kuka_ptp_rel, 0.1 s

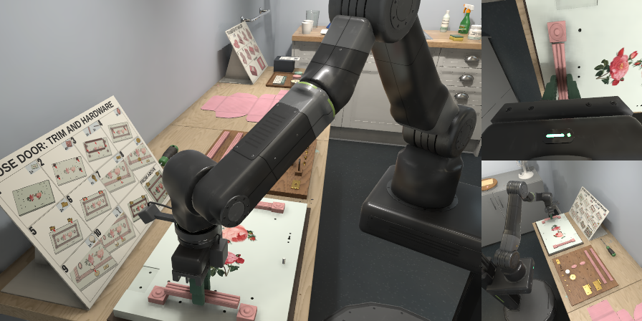R joints -73 57 64 0 59 53, 301 573 44, 1 0 -100, 35 -94 0, 19. Torso joints 501. Base. Camera -24 922 545, 51 -73 -46, -82 -57 0

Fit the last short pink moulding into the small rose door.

PTP_REL {A1 -0.01, A2 0.06, A3 -0.09, A4 0.00, A5 0.04, A6 0.01}
GRIP(0.0)
